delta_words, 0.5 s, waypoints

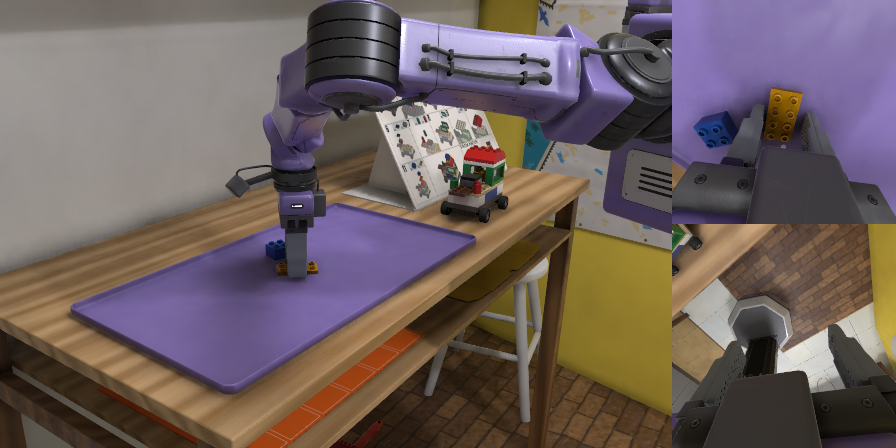R 574 121 1255, 0 100 0, 87 0 49, 94. L -61 404 955, 0 100 0, 13 0 -99, 44. Camera 424, 0 34 94, 100 0 0

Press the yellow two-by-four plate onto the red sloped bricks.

R right 1 tipaway 0 L up 13 away 1 tipaway 0 close 44
